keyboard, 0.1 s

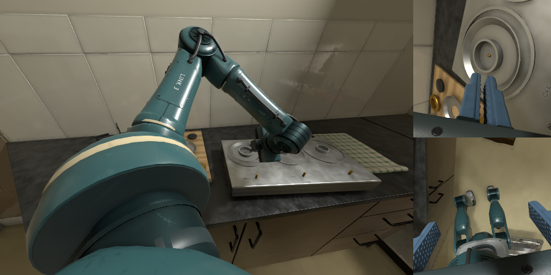R 378 13 4, 0 100 0, 50 0 -87, 110. L 181 329 414, -9 70 70, 9 71 -70, 6. Base. Head 60 34. Camera 492, 0 56 83, 100 0 0

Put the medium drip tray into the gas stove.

L> a6 r7 w9 i1 z2
